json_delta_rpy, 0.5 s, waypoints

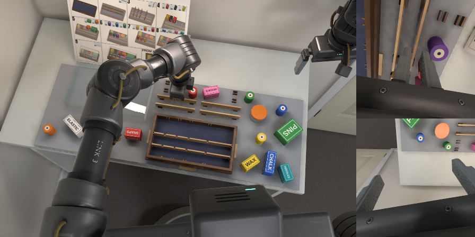R 513 -346 332, 0 0 -100, 0 100 0, 110. L 589 26 68, 0 0 -100, 97 -25 0, 15. Base. Camera 103 57 1113, 35 -2 -93, -8 -100 -1

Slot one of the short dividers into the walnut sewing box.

{"left": {"position": {"x": -0.3, "y": -0.4, "z": -31.7}}, "base": {"forward": -0.1, "left": 0.0, "turn_left": 0.0}}
